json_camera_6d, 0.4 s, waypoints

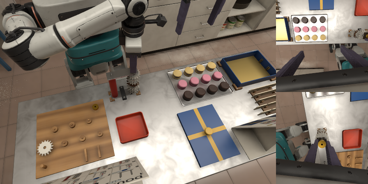R -19 -100 651, -3 51 86, 2 86 -51, 26. L 208 -242 607, -2 51 86, -92 33 -22, 128. Base. Camera 1573, 2 -51 -86
{"right": {"position": [-0.019, -0.100, 0.651], "rotation": [0.999, -0.005, 0.037, 0.024, 0.858, -0.513], "gripper": 0.026}, "left": {"position": [0.208, -0.242, 0.607], "rotation": [0.395, 0.794, -0.462, -0.918, 0.328, -0.221], "gripper": 0.128}, "base": [0.000, 0.000, 0.000]}

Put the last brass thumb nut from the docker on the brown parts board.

{"right": {"position": [-0.039, -0.089, 0.615], "rotation": [0.977, 0.195, -0.090, -0.213, 0.837, -0.504], "gripper": 0.018}, "left": {"position": [0.208, -0.242, 0.607], "rotation": [0.395, 0.793, -0.464, -0.918, 0.329, -0.220], "gripper": 0.128}, "base": [0.000, 0.000, 0.000]}
